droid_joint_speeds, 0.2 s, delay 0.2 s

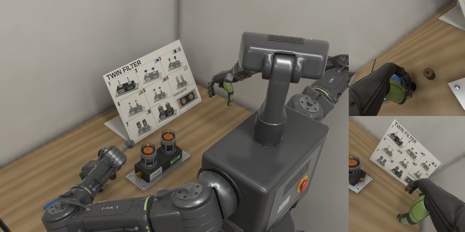R joints 107 91 -107 129 -115 62 -135, 406 -361 1023, 0 0 -100, 100 -2 0, 67, tips 15 6 125, 24 88 126, 6 88 125, -10 40 66, -21 39 59. L joints 68 36 -92 98 32 -71 85, 536 141 851, 0 0 -100, -99 -17 0, 21, tips 15 -29 124, 24 -65 125, 6 -65 125, -10 -42 56, -22 -42 51. Torso joints 459. Base. Camera -261 610 1862, 53 -57 -62, -73 -69 1

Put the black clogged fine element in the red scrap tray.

[0.00, 0.00, 0.00, 0.01, 0.00, 0.00, 0.00, 0.30, 0.000, 0.000, 0.000, 0.000, 0.000, 0.000, 0.000, 0.000, 0.000, 0.000, 0.000, 0.000, 0.000, 0.000, 0.000, -0.03, 0.44, 0.08, 0.77, -0.07, -0.38, 0.27, 0.93, 0.000, 0.000, 0.000, 0.000, 0.000, 0.000, 0.000, 0.000, 0.000, 0.000, 0.000, 0.000, 0.000, 0.000, 0.000, 0.000, 0.000, 0.000, 0.00]
